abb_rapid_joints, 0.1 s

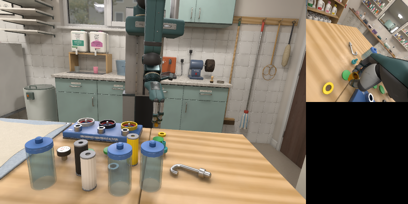R joints -3 75 112 -44 0, 501 37 88, 0 -1 -100, 100 6 0, 16, tips 14 31 124, 22 64 126, 4 60 124. Torso joints 980. Base. Camera 1137 -35 325, -96 9 -26, 8 100 5
MoveAbsJ [-2.9,75.4,112.1,-44.5,-0.5], vmax, fine, tool0;
g_MoveTo 16.4;
Set_thumb [14.5,30.5,124.1];
Set_index [22.4,63.6,126.0];
Set_middle [3.6,60.2,124.4];
Set_torso [980.0];
Set_base [0.0,0.0,0.0];

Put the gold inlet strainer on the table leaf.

MoveAbsJ [-9.2,78.7,107.5,-43.3,-0.2], vmax, fine, tool0;
g_MoveTo 1.3;
Set_thumb [19.0,55.3,115.1];
Set_index [20.3,43.7,118.8];
Set_middle [4.0,54.6,122.3];
Set_base [0.1,0.0,0.0];
